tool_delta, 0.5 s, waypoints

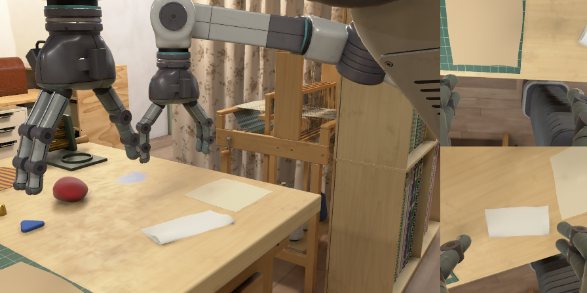R -82 214 784, -1 100 -1, 82 1 57, 104, tips 0 -61 145, 12 60 147, -12 60 147. L -159 153 503, 0 100 0, 59 0 81, 126, tips 0 75 145, 12 -74 147, -12 -74 147. Camera 1238, 0 26 97, 100 0 0

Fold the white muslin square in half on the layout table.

done
